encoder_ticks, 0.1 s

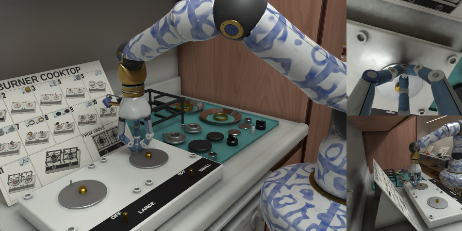R joints -50 48 -49 85 39 65 99, 558 175 73, 0 0 -100, -27 -96 0, 8, tips 0 -12 146, 11 6 146, -10 5 146. Torso joints 582. Base. Camera -45 715 472, 61 -71 -36, -76 -65 -2
1480,2596,1487,3013,2488,2790,3175,8,0,-12,146,11,6,146,-10,5,146,582,0,0,2048

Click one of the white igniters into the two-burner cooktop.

1479,2595,1486,3013,2487,2791,3175,6,0,-11,146,11,6,146,-10,5,146,582,0,0,2048
